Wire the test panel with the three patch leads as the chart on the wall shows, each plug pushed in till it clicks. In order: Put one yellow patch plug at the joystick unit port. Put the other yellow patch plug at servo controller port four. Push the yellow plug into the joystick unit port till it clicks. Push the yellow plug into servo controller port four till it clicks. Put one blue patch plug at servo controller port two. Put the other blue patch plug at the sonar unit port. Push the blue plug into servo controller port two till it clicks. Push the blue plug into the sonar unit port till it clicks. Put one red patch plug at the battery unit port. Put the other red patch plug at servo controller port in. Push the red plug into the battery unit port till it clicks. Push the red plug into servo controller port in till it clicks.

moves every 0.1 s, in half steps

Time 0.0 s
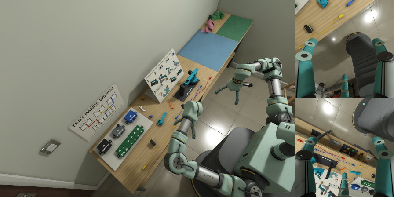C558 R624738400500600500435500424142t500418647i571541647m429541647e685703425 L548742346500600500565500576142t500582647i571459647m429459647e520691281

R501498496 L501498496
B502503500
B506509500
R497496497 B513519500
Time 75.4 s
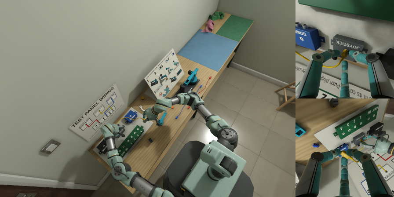C558 R476763370447585500415447501016t500479647i513506649m488506649e563745397 L415794362498594534502534406027t500521646i519489646m482490646e447736278

L504516499
L503516497
L503510497
hold
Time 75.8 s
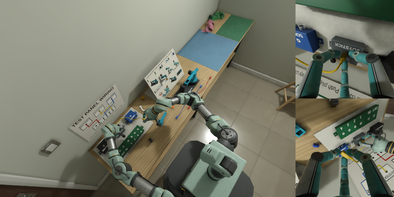C558 R476763370447585500415447501016t500479647i513506649m488506649e563745397 L415797362498594534502534406025t500520646i518489646m482490646e447737278

hold
Li493505501m507505501
hold
Li492504501m508505501
Li491505499m507504499
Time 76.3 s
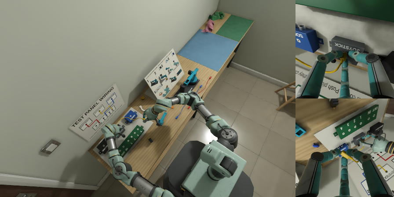C558 R476763370447585500415447501016t500479647i513506649m488506649e563745397 L415797362498594534502534406017t500520646i513493648m487494649e447737278

Li491504499m512505497
Li489504498m514505495
Li488504496
Li487503495
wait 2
L501500496
L501496496
L501494496
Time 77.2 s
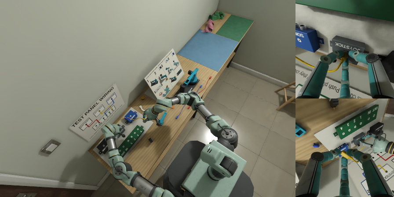C558 R476763370447585500415447501016t500479647i513506649m488506649e563745397 L415796363498594534502534406015t500520646i512495650m488495650e447737279

L503492495
hold
hold
hold
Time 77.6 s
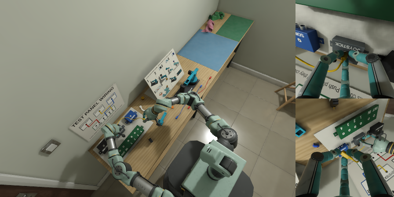C558 R476763370447585500415447501016t500479647i513506649m488506649e563745397 L415796362498594534502534406015t500520646i512495650m488495650e447737278

L503492495
L503490495
hold
hold
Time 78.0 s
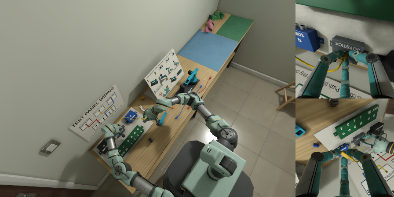C558 R476763370447585500415447501016t500479647i513506649m488506649e563745397 L415796362498594534502534406015t500520646i513495650m488496650e447737278

hold
Li493501497m507502497
Li499500500m499500500
Lt500502500i501499500m499499500
Lt500503500i502498500m498498500
Lt500505500i503498499m497498499
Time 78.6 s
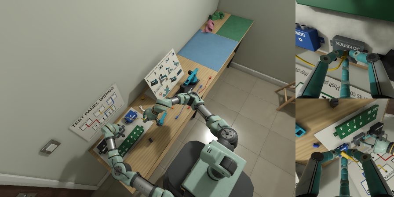C558 R476762370447585501415447501016t500479647i513506649m488506649e563745397 L415795362498594534502534406019t500522646i514494651m486495650e447736278

Lt500508500i508494498m492494498
L504498499t500515500i515490497m485489498
Lt500521500i519487497m481487498
Lt500525500i521486498m478486498
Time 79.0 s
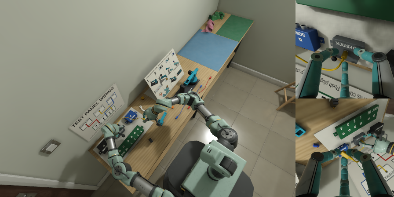C558 R476763370447585500415447501016t500479647i513506649m488506649e563745397 L415795362498594534502534406050t500538647i527486647m473485648e447736278

Lt500527500i522486499m478487499
Lt500527499i518489499m481489499
Lt500527498i512493500
Lt500525497
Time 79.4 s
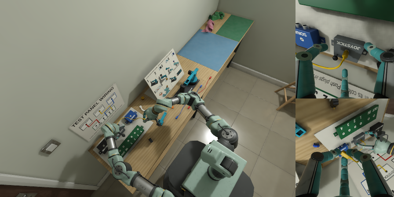C558 R476763370447585500415447501016t500479647i513506649m488506649e563745397 L415795362498594534502534406106t500568646i550471647m450472647e447736279

Lt500502500
L503494495t500489502
L503488495t500485502
L503480495t500489501
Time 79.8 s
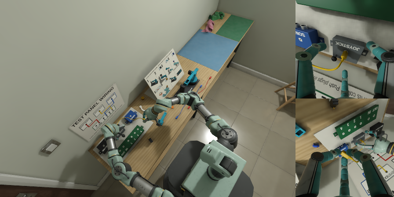C558 R476763370447585500415447501016t500479647i513506649m488506649e563745397 L415795362498594534502534406108t500566647i552470647m448471646e447736278

L503472495t500494500
L502458491
L500442487500502500500
L501430483500506500500
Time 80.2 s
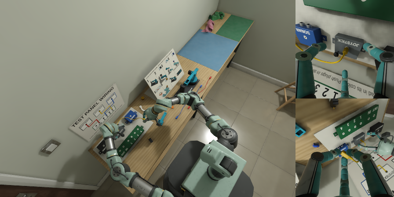C558 R476763370447585500415447501016t500479647i513506649m488506649e563745397 L414788361498594534502534406104t500560647i552470647m448471646e445733276

L503430476500512500500
L506432471501520498500
L510436464501528498500
L511448461501534498500
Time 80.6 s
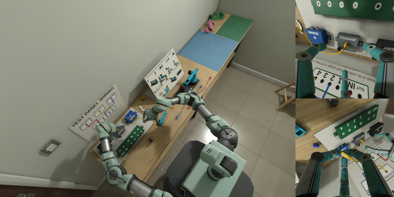C558 R476763370447585500415447501016t500479647i513506649m488506649e563745397 L415777357503594535492535407104t500560647i552470647m448470646e442726272

L514468458502538499500
L517486459504542499500
L518496457503542497500
L518498457501542498500
